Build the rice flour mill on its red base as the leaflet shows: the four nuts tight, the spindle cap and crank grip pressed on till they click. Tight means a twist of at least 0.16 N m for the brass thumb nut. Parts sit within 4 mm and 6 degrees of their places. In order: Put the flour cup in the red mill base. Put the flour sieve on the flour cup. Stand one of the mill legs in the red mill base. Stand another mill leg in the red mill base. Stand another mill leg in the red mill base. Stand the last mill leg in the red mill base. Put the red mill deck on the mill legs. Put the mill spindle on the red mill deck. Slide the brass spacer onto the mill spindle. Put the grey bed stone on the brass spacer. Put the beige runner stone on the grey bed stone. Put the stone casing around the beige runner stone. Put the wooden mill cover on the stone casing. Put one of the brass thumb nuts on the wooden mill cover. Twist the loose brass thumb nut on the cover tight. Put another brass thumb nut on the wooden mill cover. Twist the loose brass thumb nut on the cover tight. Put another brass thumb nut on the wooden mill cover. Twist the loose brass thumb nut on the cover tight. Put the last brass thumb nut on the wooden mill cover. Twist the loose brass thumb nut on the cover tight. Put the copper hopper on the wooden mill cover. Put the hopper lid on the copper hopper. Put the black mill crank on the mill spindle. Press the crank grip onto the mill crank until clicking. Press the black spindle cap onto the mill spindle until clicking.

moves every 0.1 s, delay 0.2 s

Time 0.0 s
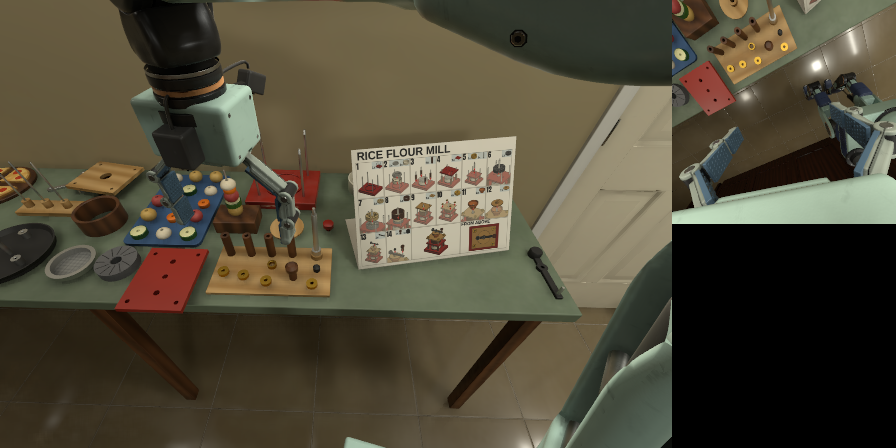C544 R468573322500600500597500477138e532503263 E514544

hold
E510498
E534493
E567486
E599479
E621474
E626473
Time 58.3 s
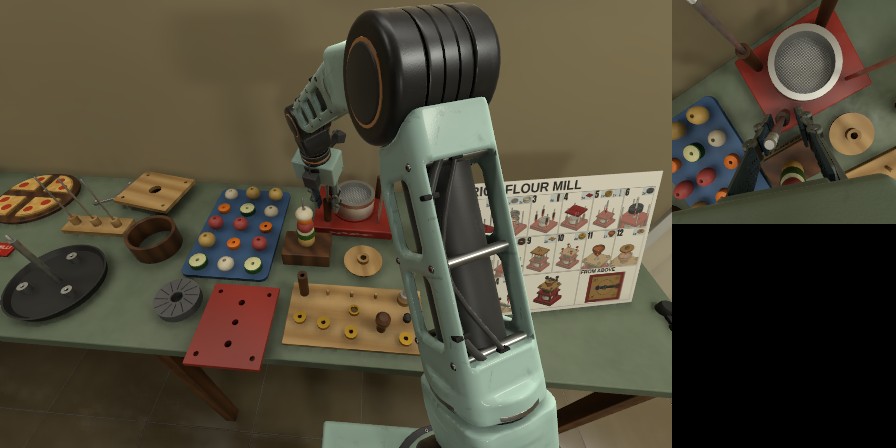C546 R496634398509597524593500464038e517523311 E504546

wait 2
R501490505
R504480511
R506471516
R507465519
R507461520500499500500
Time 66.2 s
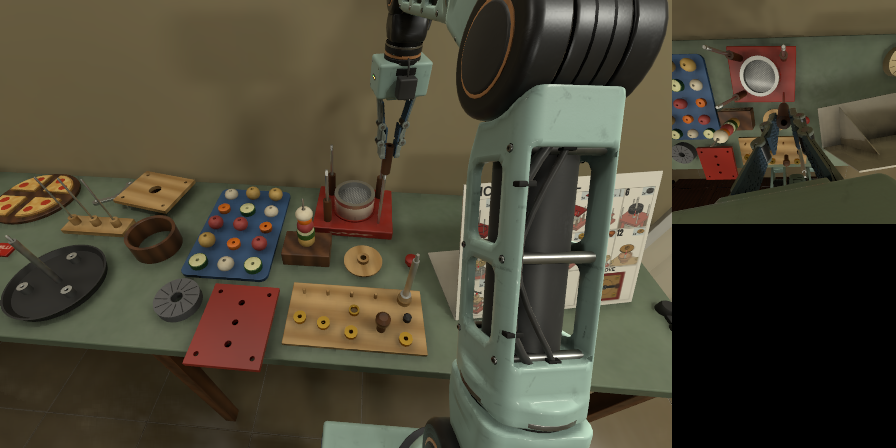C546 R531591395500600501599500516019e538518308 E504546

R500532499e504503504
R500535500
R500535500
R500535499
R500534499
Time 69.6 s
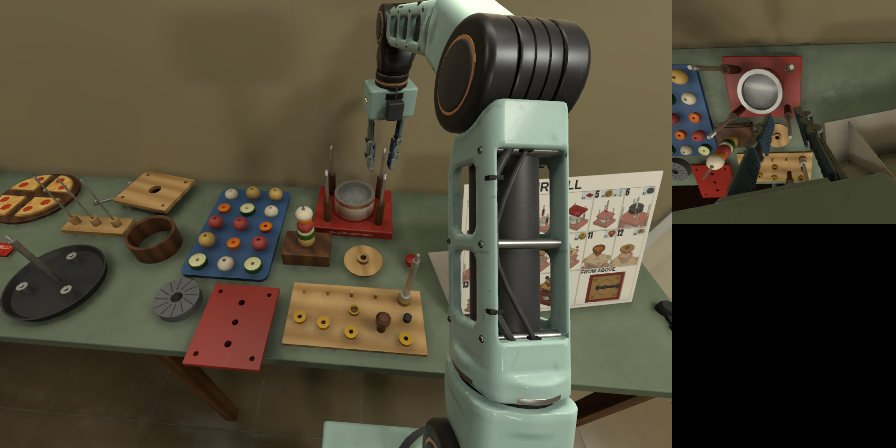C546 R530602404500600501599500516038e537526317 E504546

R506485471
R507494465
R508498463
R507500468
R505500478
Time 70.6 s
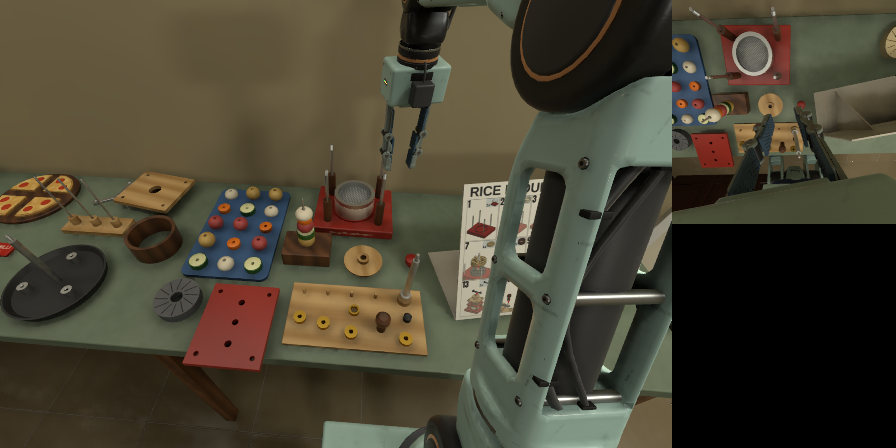C546 R534587380500600501599500516038e539509293 E504546

B499502500
B498507500
B496512500
B495517500
B494521500
B492525501
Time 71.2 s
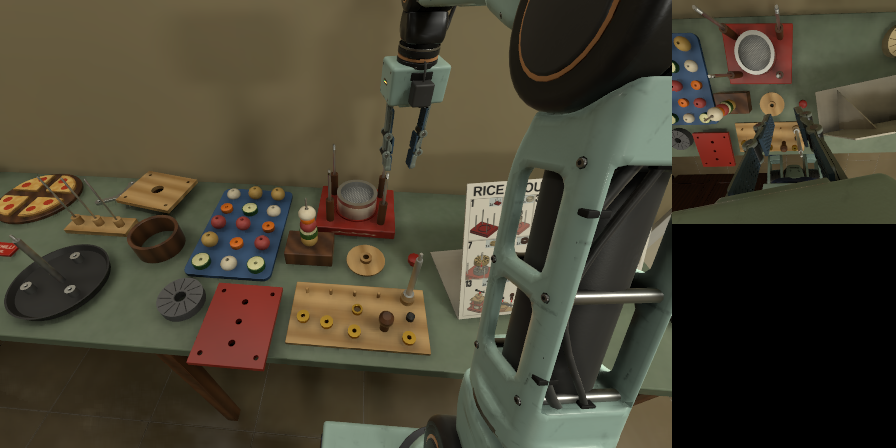C546 R534587380500600500599500516038e539509293 E504546

B491528501
B490531500
B490533500
B490535500
B489537501
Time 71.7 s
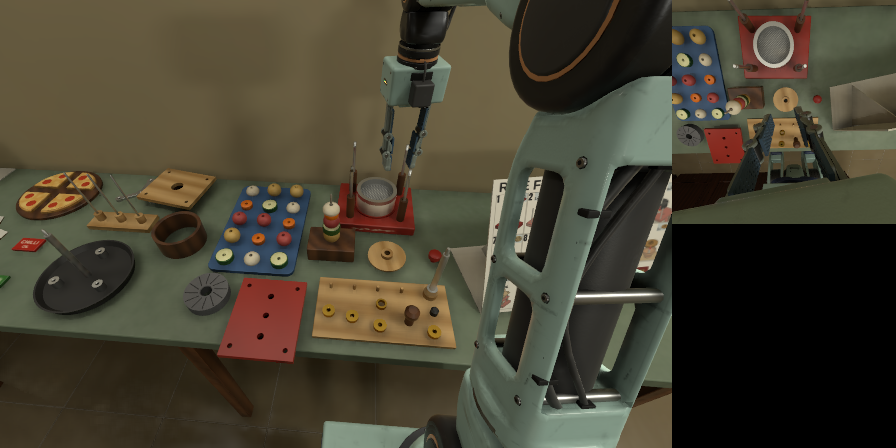C546 R534587380500600500599500516038e539509293 E504546

B489538501
B489536500
B489534500
B490533501
B490532501
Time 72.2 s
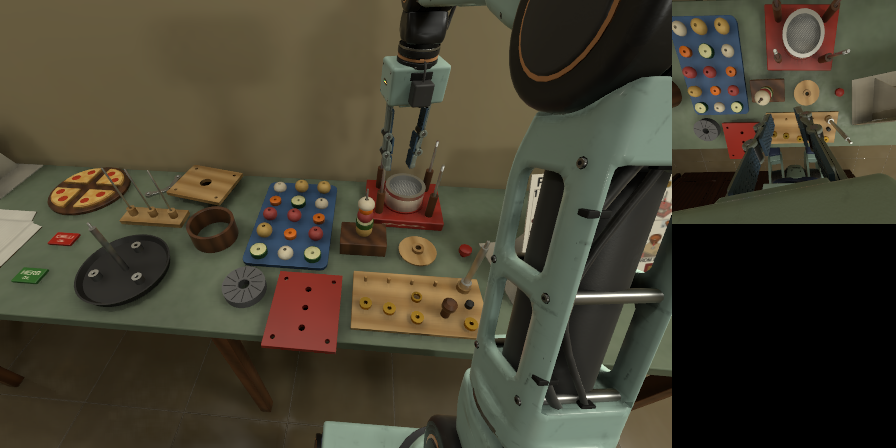C546 R534587380500600500599500516038e539509293 E504546

B491528500
B493524500
B494521500
B495517500
B496512500
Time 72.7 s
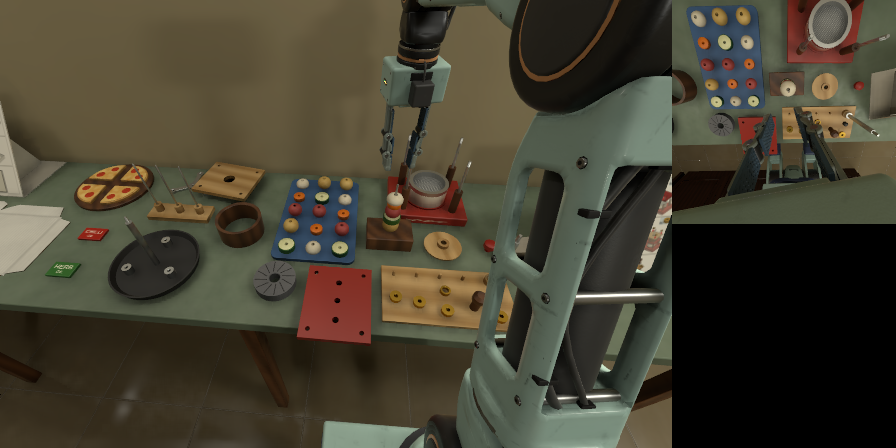C546 R534587380500600501599500516038e539509293 E504546

B498508500
hold
B500502500
B500504500
B499508500
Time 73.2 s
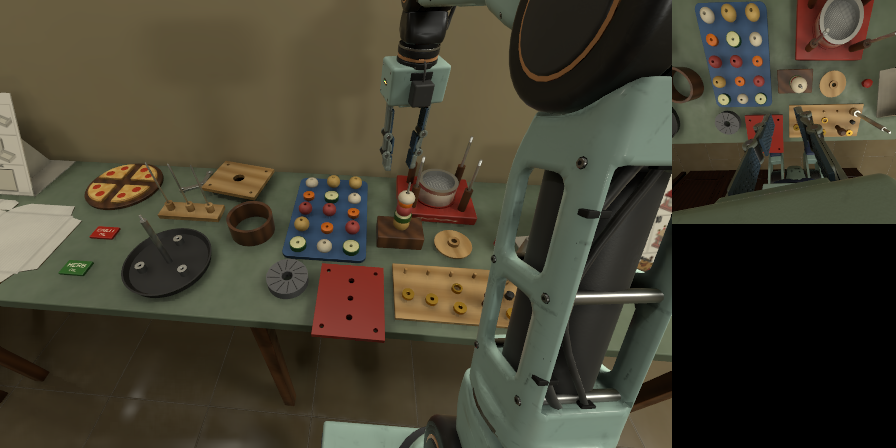C546 R534587380500600500599500516038e539509293 E504546

B499511500
B500514500
B500517500
B499520500
B499522500
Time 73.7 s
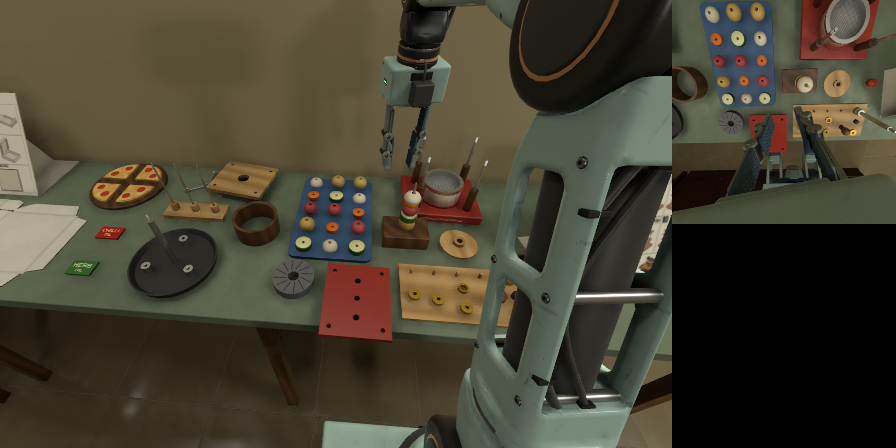C546 R534587380500600501599500516038e539509293 E504546

B499525500
B500527500
B499529500
B499531500
B499533500
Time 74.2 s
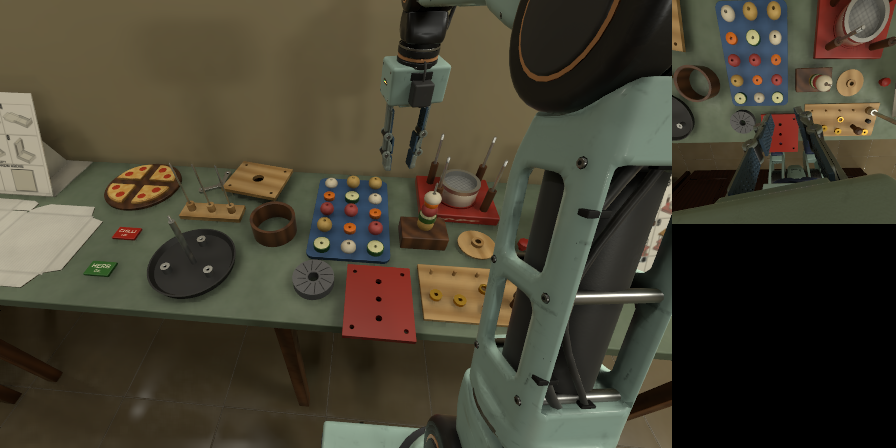C546 R534587380500600500599500516038e539509293 E504546

B499534500
B499536500
B499537500
B499538500
B499538500
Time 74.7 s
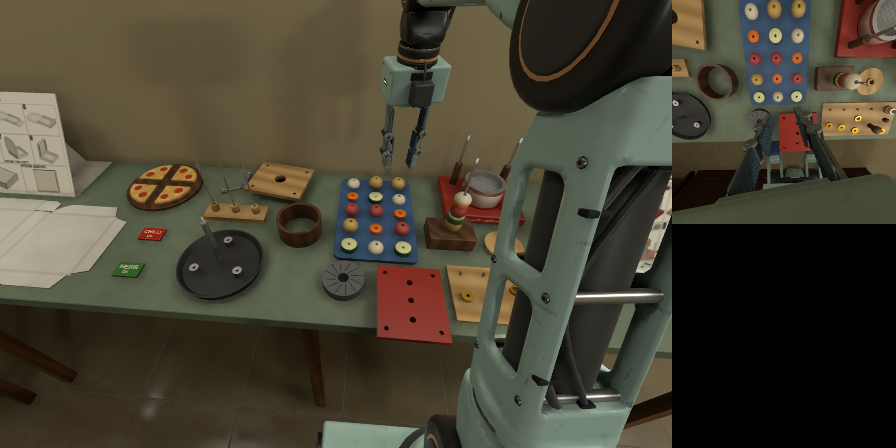C546 R534587380500600500599500516038e539509293 E504546

B499539500
B499539500
B499539500
B499539500
B499538500
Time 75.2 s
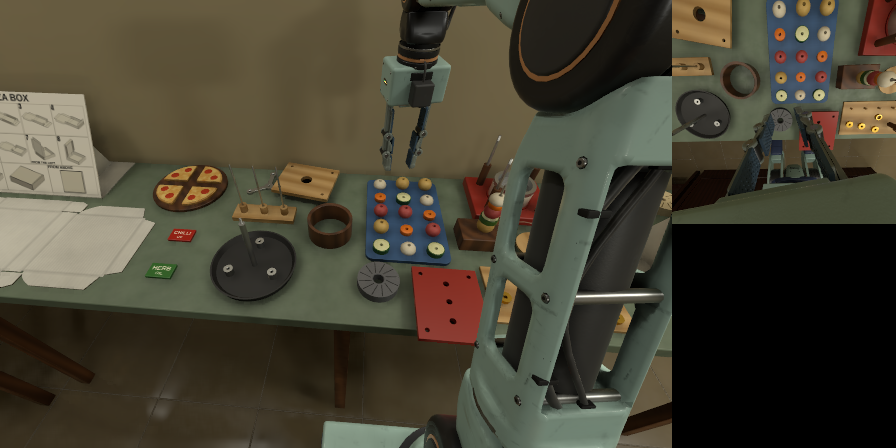C546 R534587380500600500599500516038e539509293 E504546

B499537500
B499535500
B499535500
B499533500
B499532500
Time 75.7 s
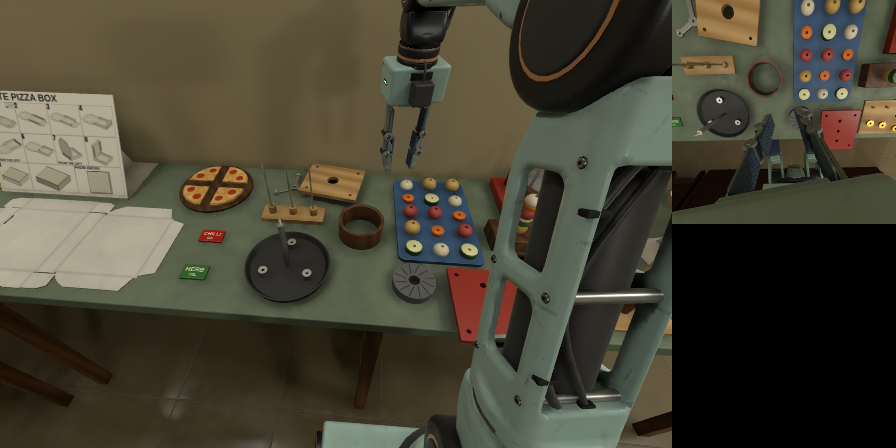C546 R534587380500600500599500516038e539509293 E504546

B499530500
B499528500
B499525500
B500523500
B500520500
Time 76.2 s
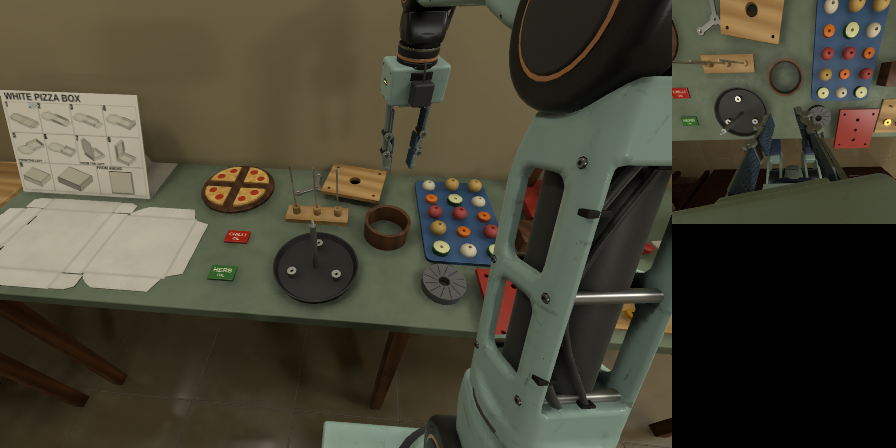C546 R534587380500600500599500516038e539509293 E504546

B500517500
B499514500
B499512500
B500509500
B500506500
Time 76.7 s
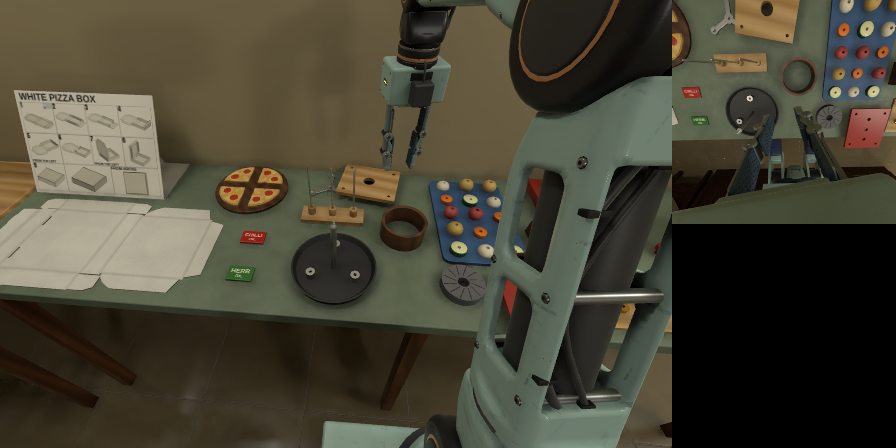C546 R534587380500600500599500516038e539509293 E504546

hold
hold
hold
hold
hold
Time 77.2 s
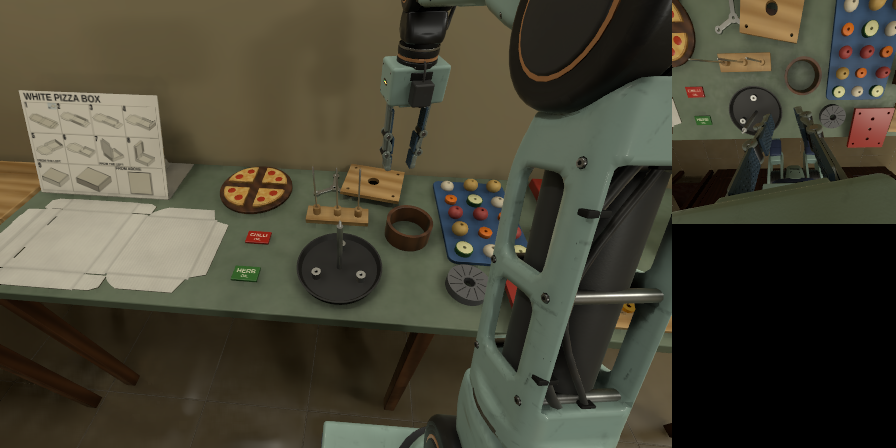C546 R534587380500600500599500516038e539509293 E504546

hold
E487498
E460494
E426490
E397487
E379484
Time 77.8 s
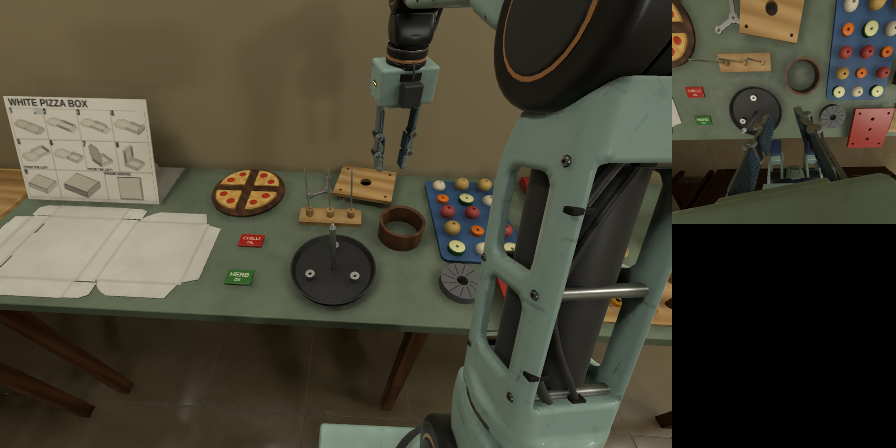C546 R526587381500600500598500522038e536510295 E501546

E377484
E393486
E423490
hold
hold
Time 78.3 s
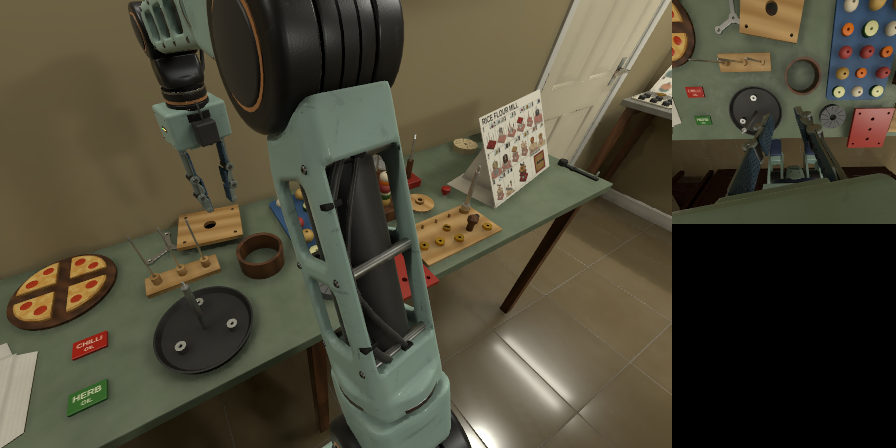C541 R436589368500600500568500573038e493511302 E467541

hold
hold
hold
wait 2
R503504510503502502500
R507508521506504505500
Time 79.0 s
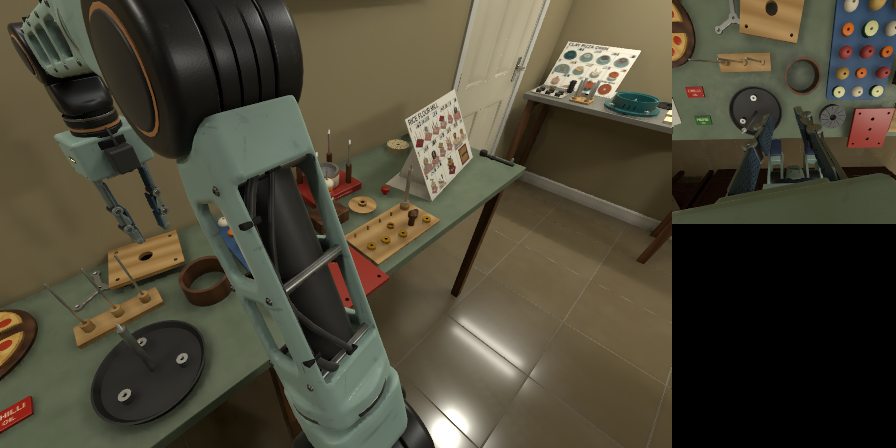C540 R416589356500600500557500582038e482512300 E458540

R513512534510507509500
R518515546513509512500
R524516554516511513500
R529515558517512513500
R535511556518512513500
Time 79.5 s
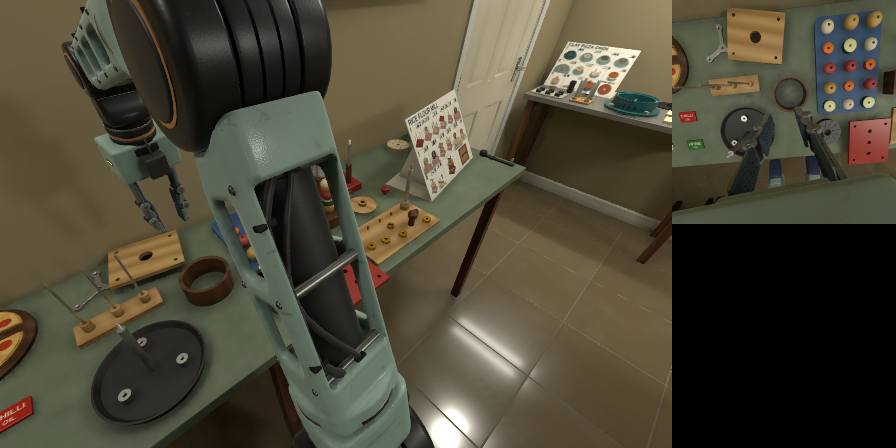C540 R421595371488598515565496576038e487509298 E458540

R542508556518513512500
R547503551518513510500
R550501547518513509492
R554498541518513508500
R559497537518513507500
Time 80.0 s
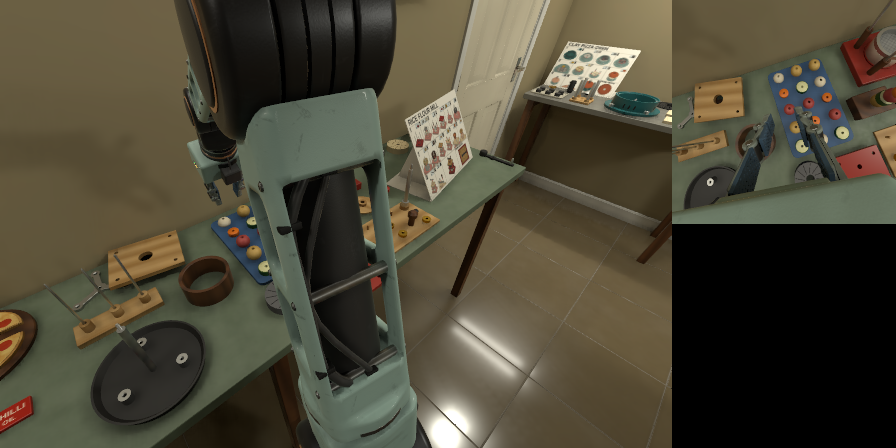C540 R441600401475584549582491557038e495507296 E458540

R562495532517513507500
R565493528517514507500
R567491522516516509500
R566491516515516511500
R567490512516517513500
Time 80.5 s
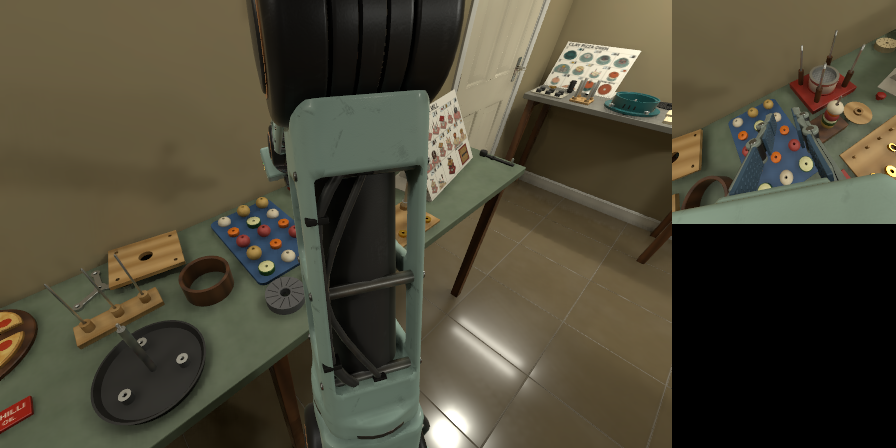C540 R473598420481560578594489532030e503507296 E458540

R568489507516517514500
R566487500517513515500
R564486492518508516500
R555488482518502518500
R544491472518496521500
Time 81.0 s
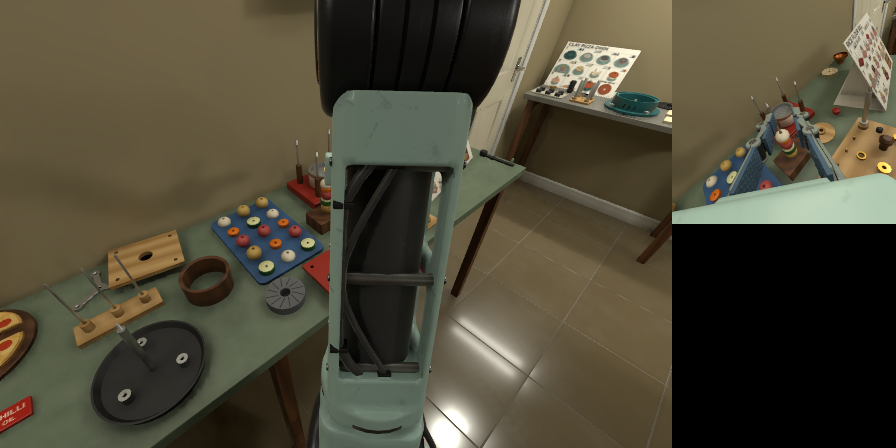C540 R510592425495530595600509502030e512507299 E458540

R531496460516489526500e540513517
R521502452513484530500
R515509448508483532500
R511519449502483533500
R511533454494483532500
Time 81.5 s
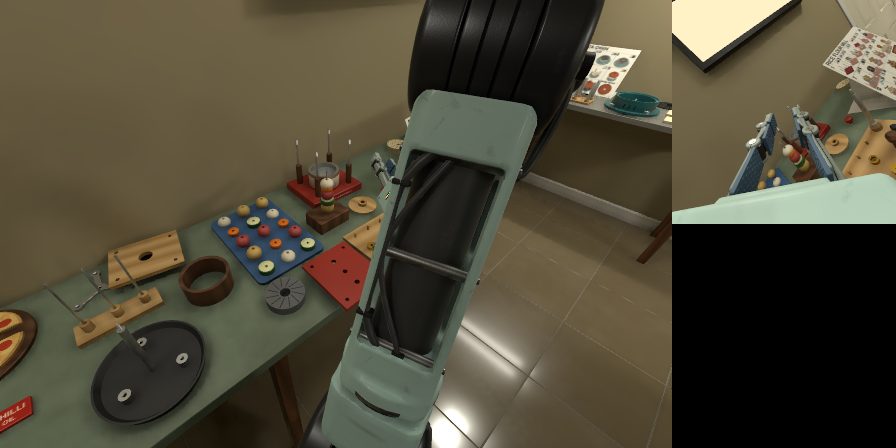C540 R531589407479496598585549520030e529513306 E458540

R514547458487482530500
R512552460483481526500
R509555460482480525500
R504554461481475521500
R498552464481471516500e533542510
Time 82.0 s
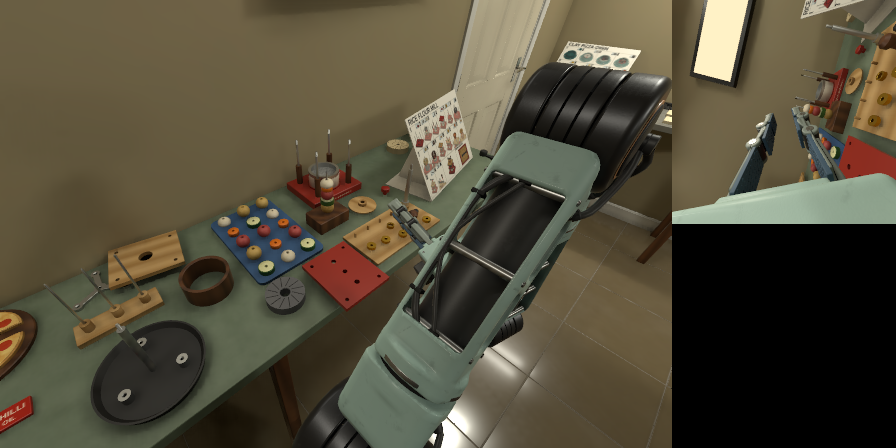C540 R538608382455490589535589528030e555529314 E458540

R494544472484471509500e525535507
R492536479487473504500e513529512
R493527486491478502500e504522515
R494517492494486500500
R497508496497493499500
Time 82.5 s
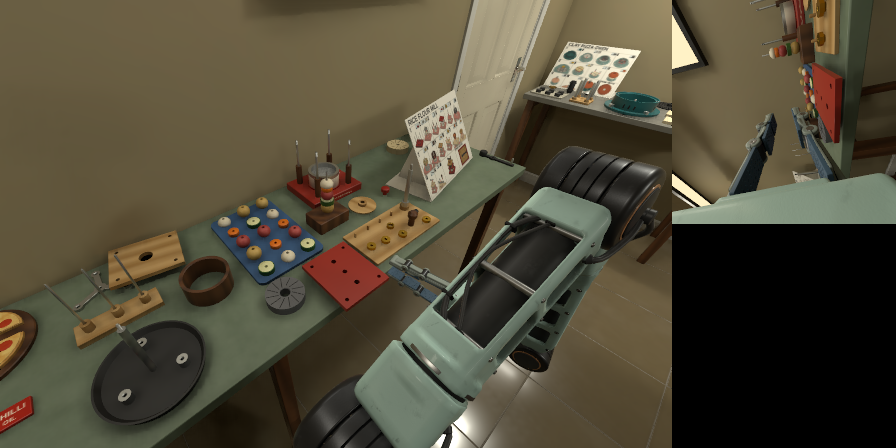C540 R537633365419498559501600505030e571550319 E458540

hold
hold
R500500501500500500500
hold
R500502501
R498509501
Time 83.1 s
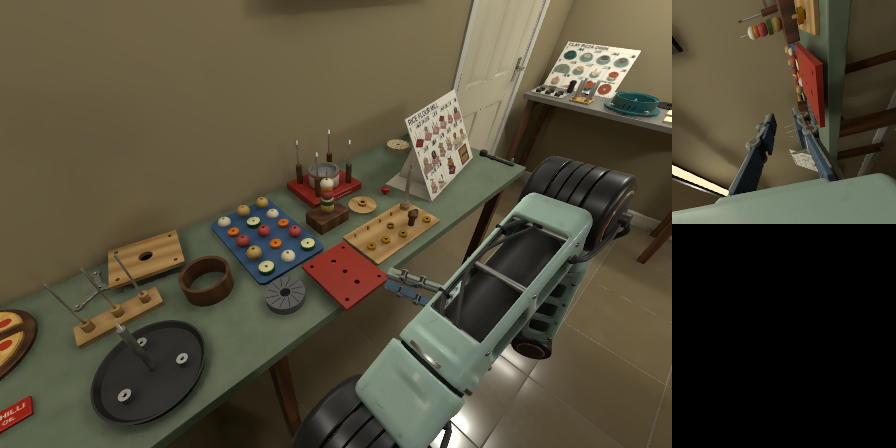C540 R536637362412500548500600500030e571554323 E458540

R497517501500500499492
R496522502501501499500
R496524502
R496524502
R495523503
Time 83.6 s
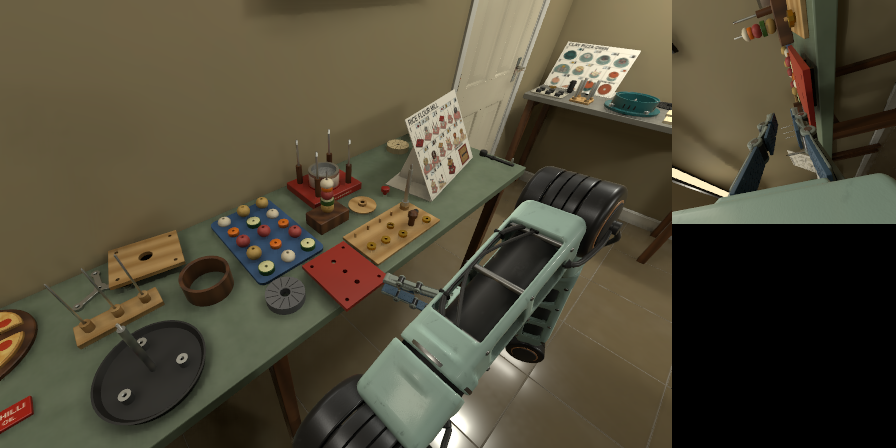C540 R535643363412500548501600501022e573559325 E458540

R493519504500501499500
R491513506
R488507506
R487503507
R487500507
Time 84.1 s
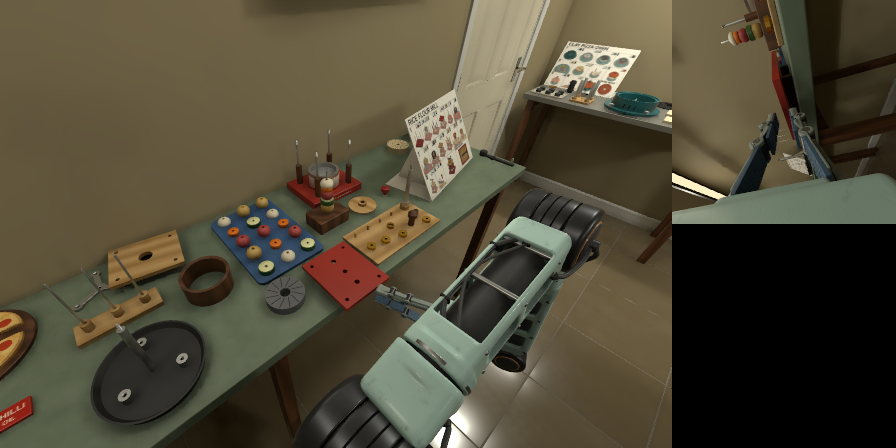C540 R531654365413500549501600501022e574569328 E458540

R488500507
R488500507
R487500507
R488500507
R491500506e499499501
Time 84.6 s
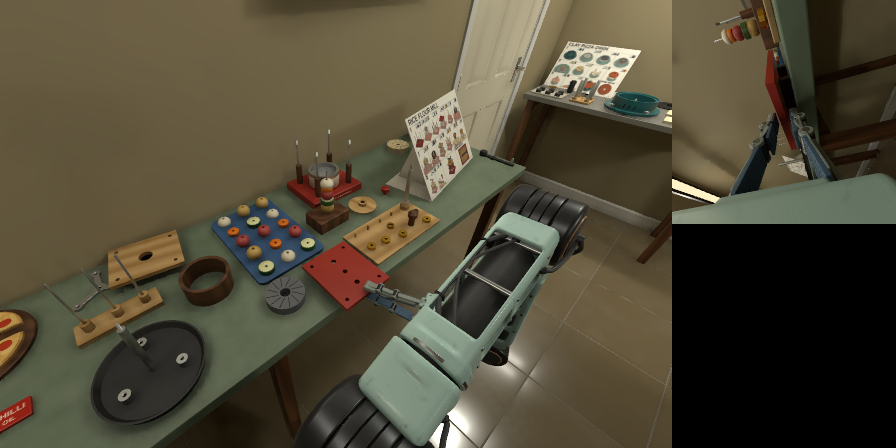C540 R524655369413500549501600501022e572569331 E458540

R495500503
hold
hold
R500500499500500500478
hold
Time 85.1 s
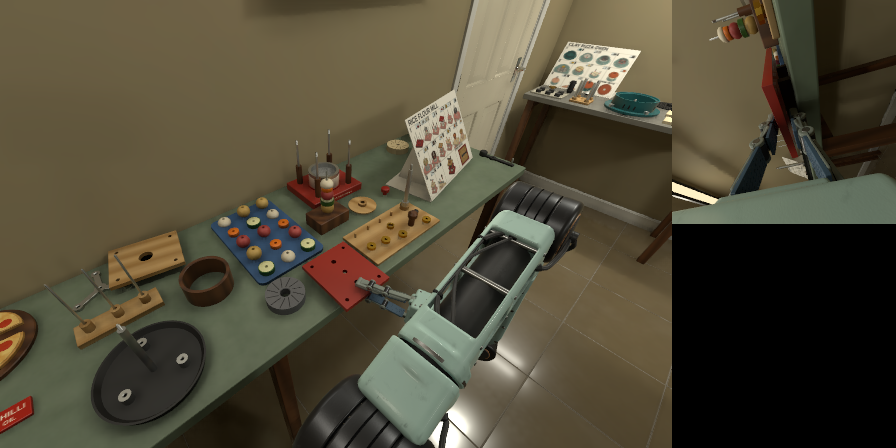C540 R520655372413501549501600501022e571568332 E458540

hold
hold
R500499500
R500495500
R500490500
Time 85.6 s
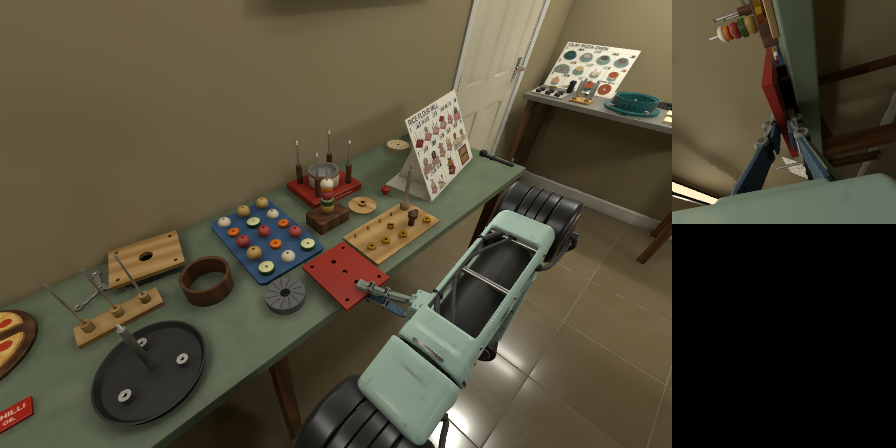C540 R520655371413501549501600501012e571568332 E458540

R500485501
R500482501
R500482500
R500482500
R499485499
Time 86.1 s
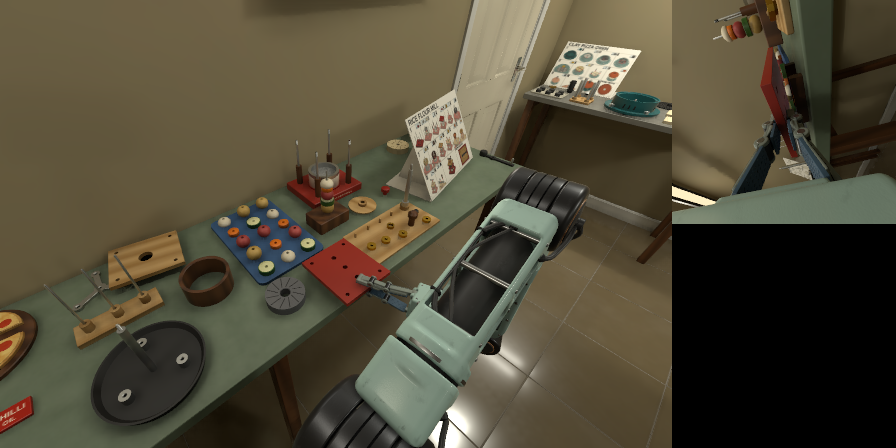C540 R520649371413503549503600499012e569562331 E458540

R499488500
R500493500
R500496500503500502500
hold
hold
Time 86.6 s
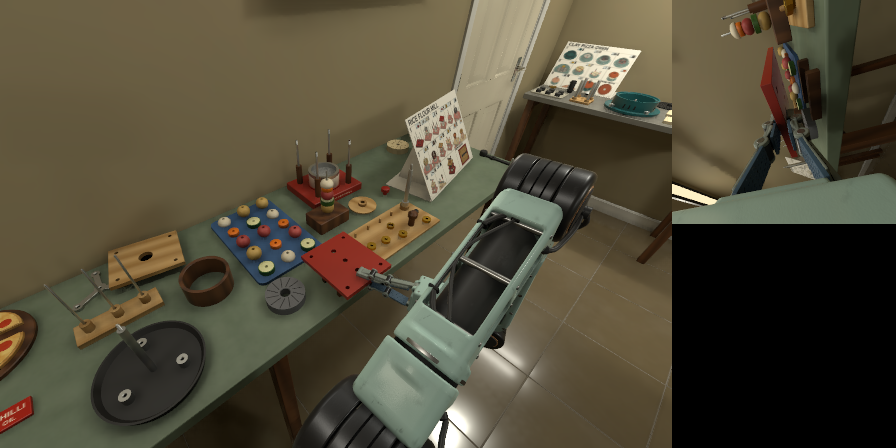C540 R520644371413502549503600500012e567557329 E458540

R499489505502503502500
R496478510502506502500
R493465516502509502500
R492457521502512502500
R491452525503514502500
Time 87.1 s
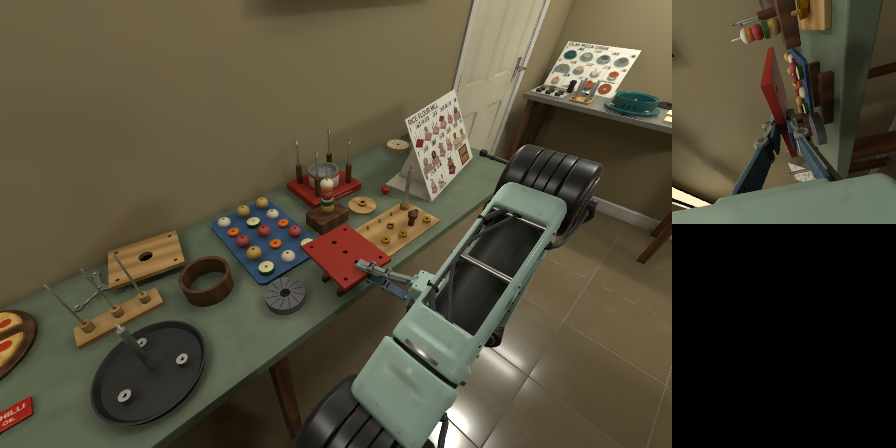C540 R519638374417501555502600501012e566553328 E458540

R491452526503514502500
R491453528503513502500
R490453529503514502500
R488455531503514502500
R488455533503515501500
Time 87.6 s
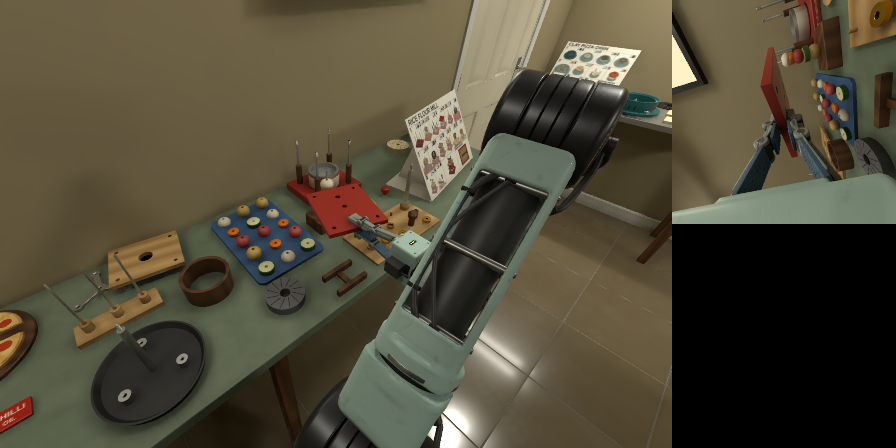C540 R514613389435500576501600501012e551530319 E458540

R488458535503515501500
R487460537503515501500
R486463540503515501500
R485465542504515500500
R484470544504516500500
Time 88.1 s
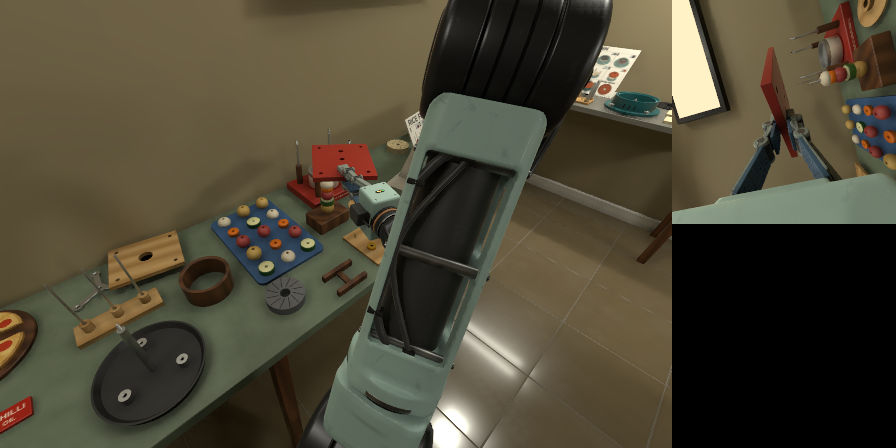C540 R507592408463500593500600500012e530513307 E458540

R483475546503516500500
R482480549503515500500
R481486550503513500500
R480493551503513500500
R480497552503514499500
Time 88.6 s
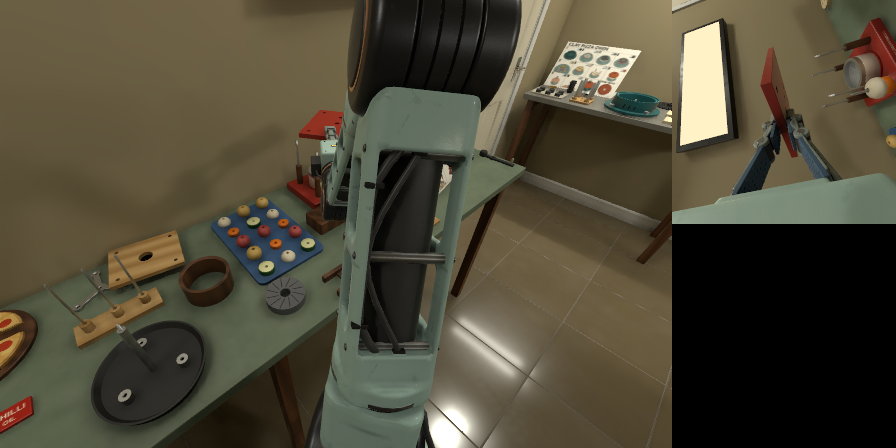C540 R497579432494499600499600501012e516511308 E458540

R480501550503514499500
R480503549503514499500
R480508549503514499500
R480512549503515498500e470552546
R481520544503515498500e468561544
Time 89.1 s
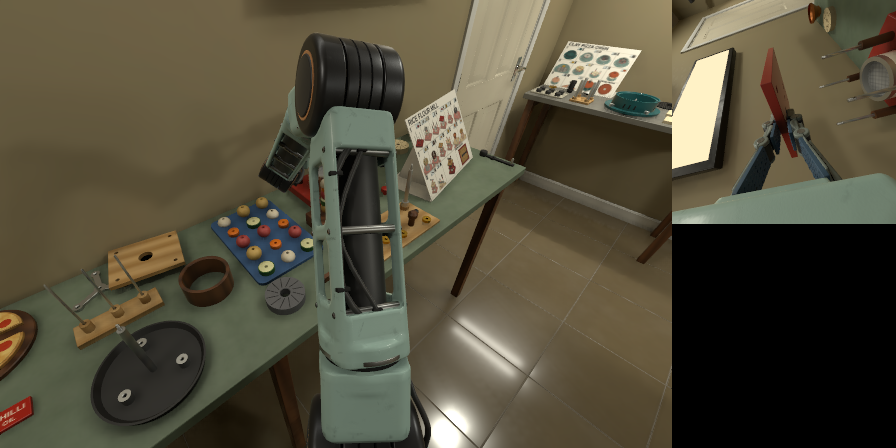C540 R486581460524500597498600501012e504524330 E458540

R483526538503513498500
R488529527503509498500
R494528516503506498500
R498522507503503498500
R500515503
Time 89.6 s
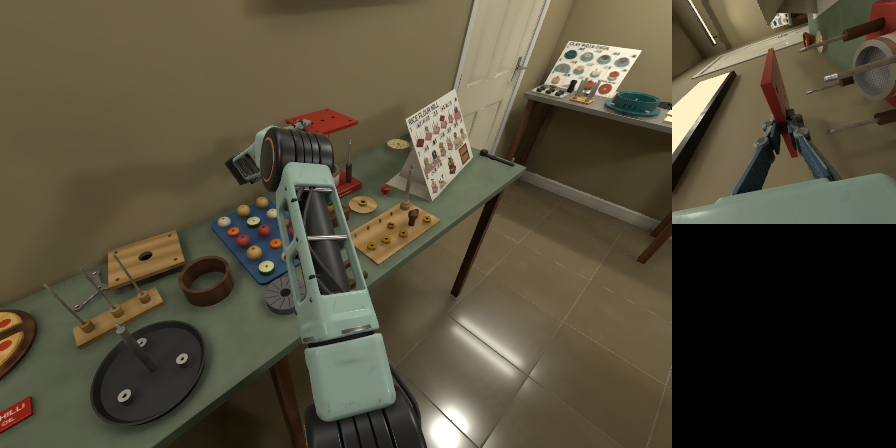C540 R478596479548500588497600501012e487556350 E458540

R501506500
hold
R500496500502500498500
R500497500502500497500
hold
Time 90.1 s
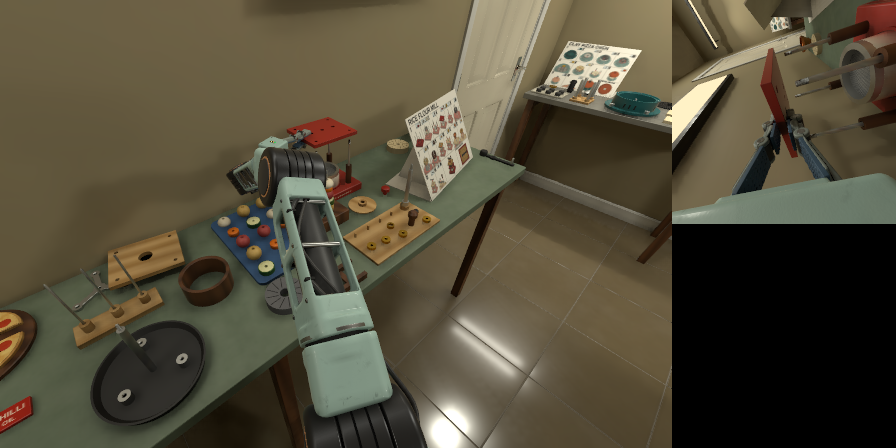C540 R478603481549499587498600502012e484565353 E458540

R501497499502500497500
R501501500502501496500
R500506500502502495500
R500509500501502496500
R500507500
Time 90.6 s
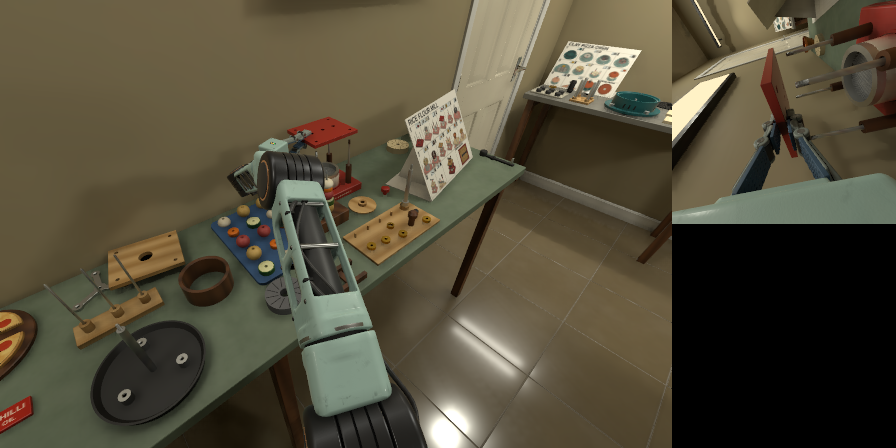C540 R478604481550497586502600502012e483566354 E458540

hold
R500499499
R501497499502500498500
R501497499
hold
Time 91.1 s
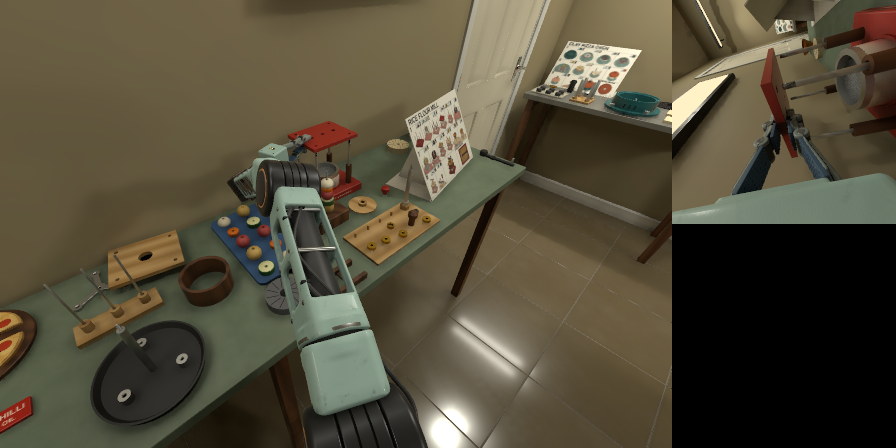C540 R478607481551497586503600502012e482570354 E458540

hold
R500496499
R500495499
hold
hold
hold
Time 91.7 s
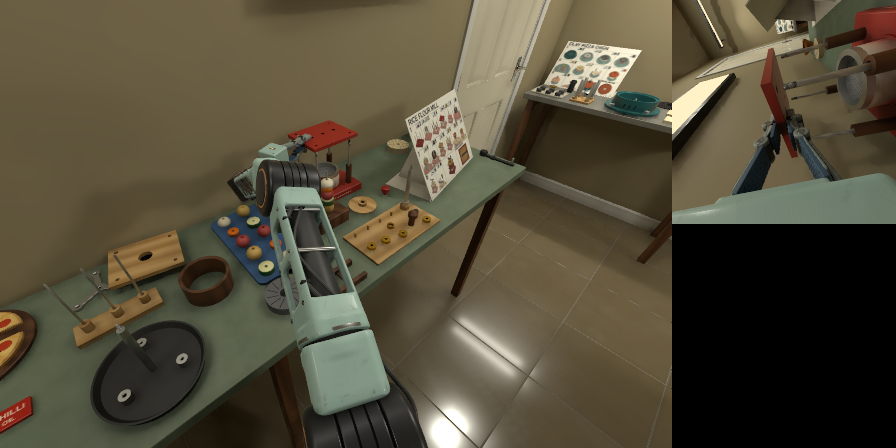C540 R478607481551497586503600502012e482570354 E458540

R501502499
R501506499502500499500
R500508499
R500507499
R500508499501500499500
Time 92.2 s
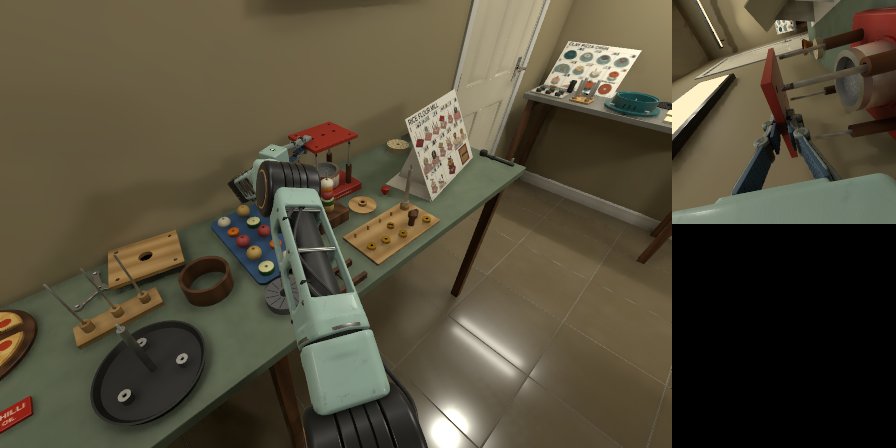C540 R478609481551497586503600502012e482571355 E458540

R500509499
R500507499
R500505499
R500502499
hold
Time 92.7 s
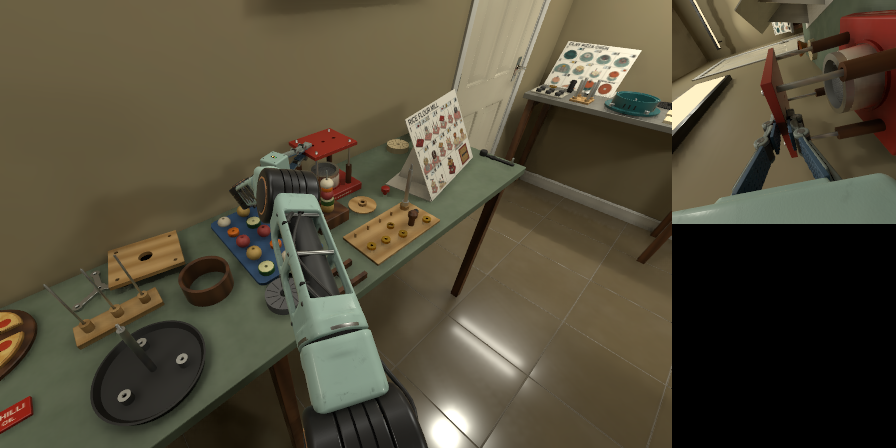C540 R478614481551497586502600502012e481575355 E458540

R500497499
hold
R500499499
R500506499
R500514499
R500520499
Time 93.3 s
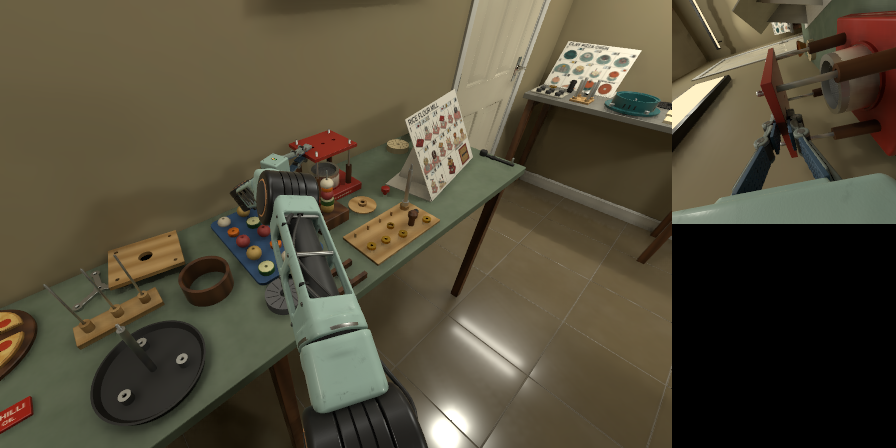C540 R478616481551497586502600502012e481576355 E458540

R500521499
R500520499
R500518499
R500513499
R500507499
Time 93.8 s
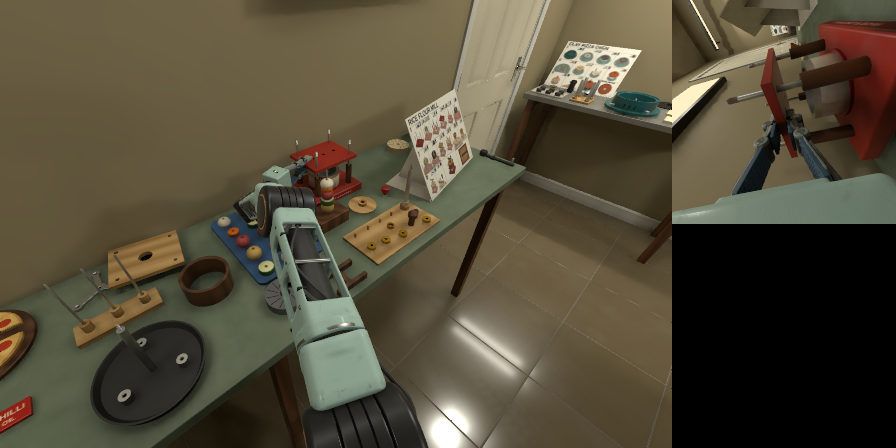C540 R478627481552497586502600502012e480584356 E458540

R500505499
R500505499
R500502499
R500499499
hold
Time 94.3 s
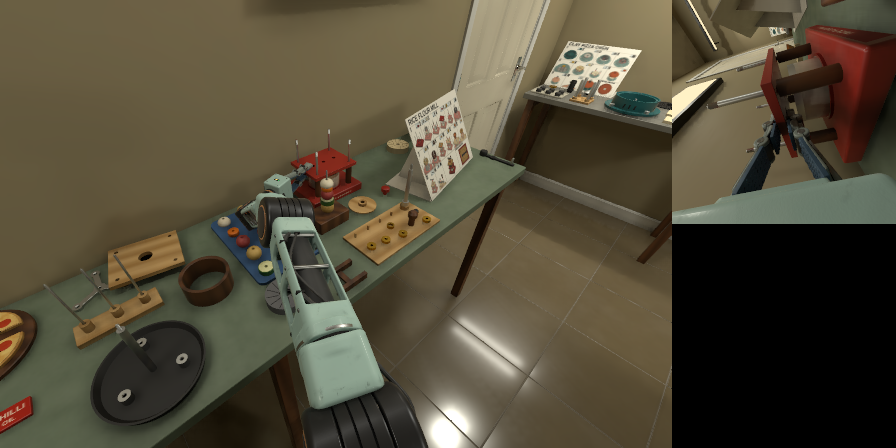C540 R478633481552497586502600502012e479590356 E458540

hold
R500500499500500500514
R500500499500500500507
hold
hold
R500502500500500499500
